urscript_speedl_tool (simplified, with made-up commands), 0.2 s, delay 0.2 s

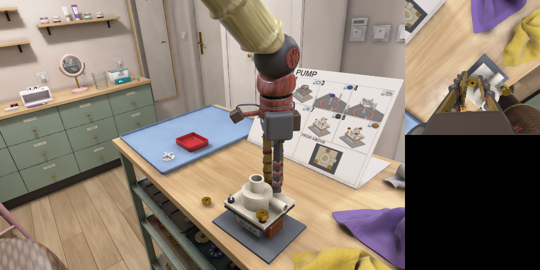R 130 364 504, 0 100 1, -6 1 -100, 27. Camera 466, -4 42 91, 99 11 0

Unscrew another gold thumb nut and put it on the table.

speedl(in_tool([-0.002, -0.019, 0.000, 0.00, -0.01, -1.76]), a=5)
rq_move(221)
